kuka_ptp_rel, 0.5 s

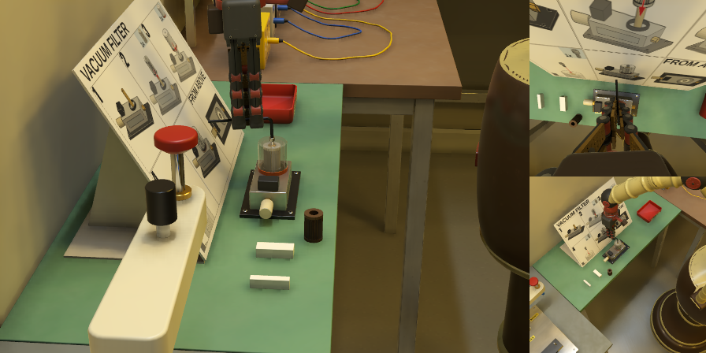R joints -34 18 30 87 4 46 9, 507 339 126, -5 3 -100, 38 -92 -4, 2. Torso joints 257. Camera 76 1458 616, 30 -84 -44, -94 -33 -1

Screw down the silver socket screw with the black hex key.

PTP_REL {A1 0.41, A2 0.46, A3 -1.44, A4 1.47, A5 0.13, A6 -0.84, A7 5.69}
GRIP(0.0)
